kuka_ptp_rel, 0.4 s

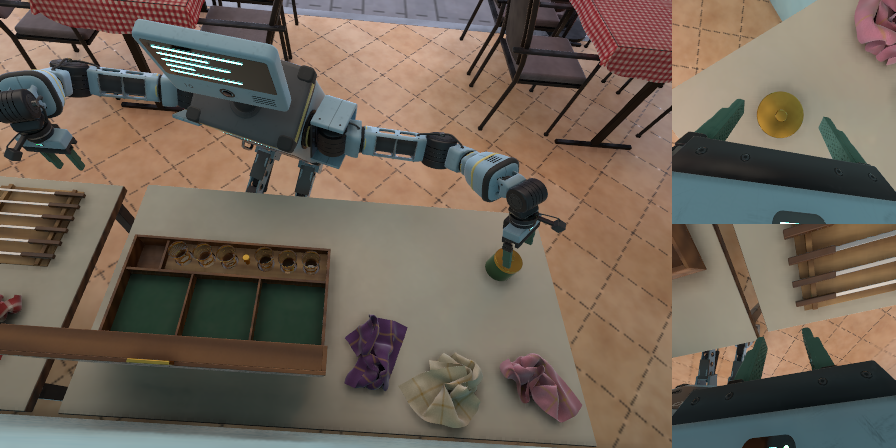R joints 152 62 -86 94 -75 115 -161, 492 -392 203, 0 0 -100, 29 -96 0, 50. L joints 126 106 -64 62 70 -89 14, 240 884 131, 20 38 -91, 88 -47 0, 105. Torso joints 256. Base. Camera 855 486 1022, -49 -12 -86, -34 94 6

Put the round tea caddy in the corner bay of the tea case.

L: PTP_REL {A1 0.13, A2 1.06, A3 -3.08, A4 1.04, A5 1.64, A6 2.27, A7 0.86}
L: GRIP(108.1)
